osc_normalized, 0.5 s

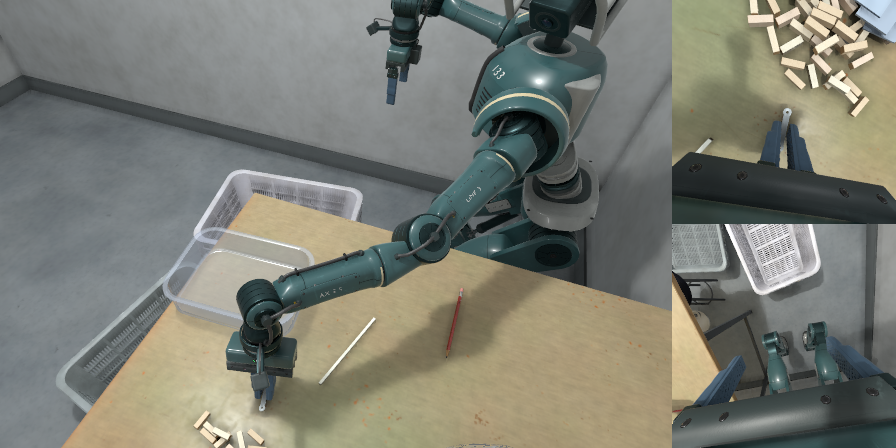R 352 21 227, 0 0 -100, 0 -100 0, 110. L 362 785 29, -5 26 -96, 97 25 1, 10. Camera 136 1029 804, 24 -64 -73, -93 -36 1

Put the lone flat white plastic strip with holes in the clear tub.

[0.000, 0.000, 0.000, 0.000, 0.000, 0.000, -1.00, -0.003, -0.008, 0.096, -0.009, 0.004, -0.020, 1.00]
